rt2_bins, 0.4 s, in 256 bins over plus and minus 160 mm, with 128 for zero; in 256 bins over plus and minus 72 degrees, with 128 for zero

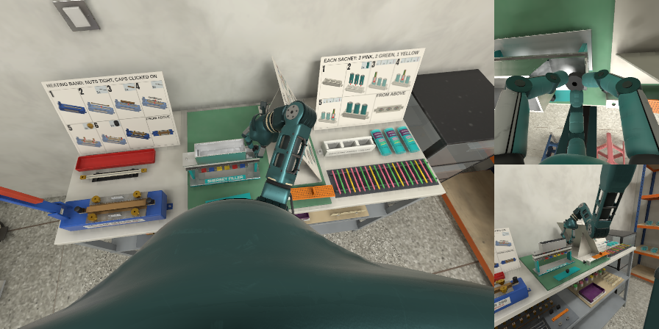R 499 -91 164, 4 17 -98, -58 -80 -16, 17, tips 0 -21 151, 14 8 150, -11 6 150. Base. Head -7 62. Camera 94 -9 823, 47 -6 -88, -12 -99 0

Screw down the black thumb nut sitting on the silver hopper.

0 128 129 128 128 128 66 253 128 120 133 138 133 136 119 133 137 128 128 128 128 128
